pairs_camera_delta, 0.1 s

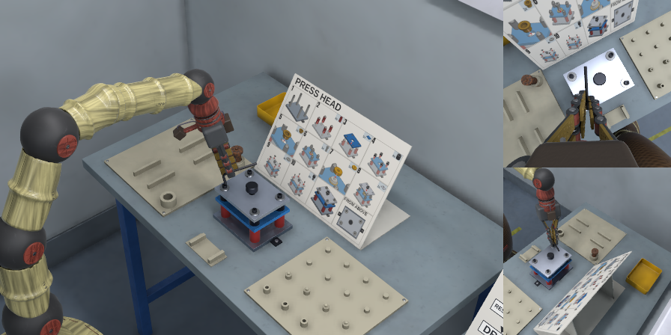R -57 5 1998, 25 69 68, 24 63 -73, 5. Base. Camera 1470, -1 -76 -65

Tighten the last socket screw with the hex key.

position x=-1 y=+1 z=+1 grip=-5 | base forward=+0 left=+0 turn_left=+0.0
